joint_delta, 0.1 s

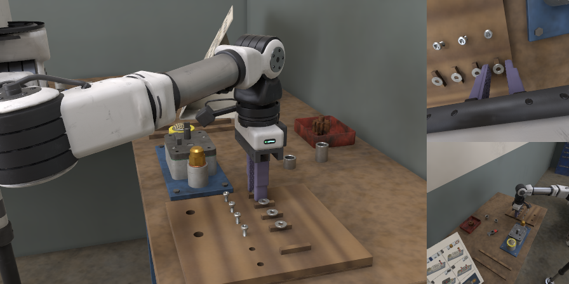R joints 84 94 -84 119 -83 94 -144, 624 -172 32, 0 0 -100, 1 100 0, 25. Torso joints 481. Base. Camera 400 -822 383, 21 91 -36, 97 -24 -3

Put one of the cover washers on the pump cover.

R499502504500503502502500 B500500500
